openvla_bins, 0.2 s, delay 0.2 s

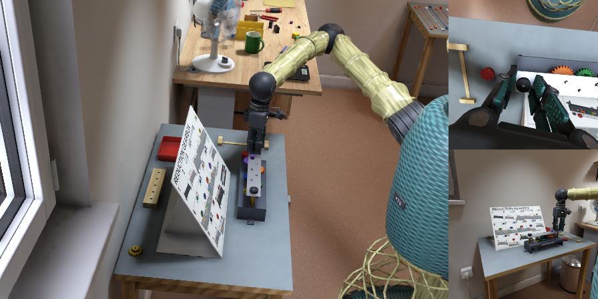R 108 -15 1839, -7 83 55, -26 51 -82, 33. Camera 1123, 7 -83 -55

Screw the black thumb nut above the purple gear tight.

128 127 128 133 70 89 76
